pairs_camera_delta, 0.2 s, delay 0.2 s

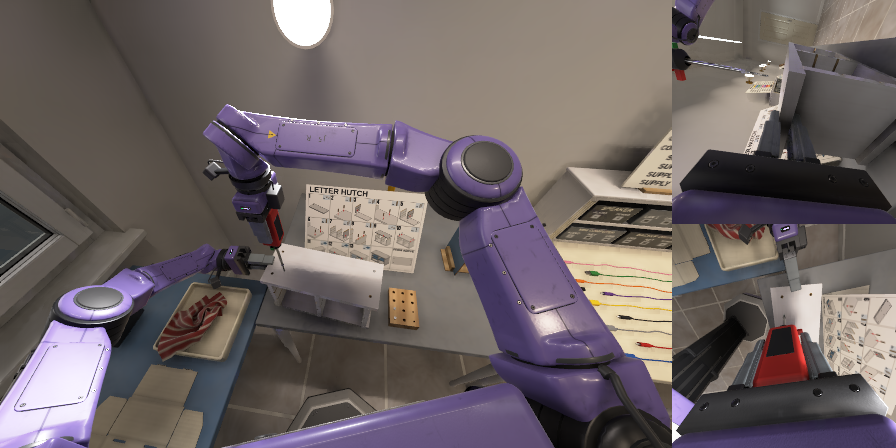R -148 10 497, 0 67 74, 14 -73 66, 46. L -201 119 692, 100 5 -4, 0 67 74, 16. Base. Head -10 48. Camera 758, 0 -67 -74

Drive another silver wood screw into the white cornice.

R: position x=-40 y=+7 z=+19 rotation rx=+0.4 ry=-0.2 rz=+0.2 grip=-10 | L: position x=+0 y=+1 z=+1 rotation rx=-0.1 ry=+0.1 rz=+0.0 grip=-16 | base forward=+0 left=+0 turn_left=+0.0
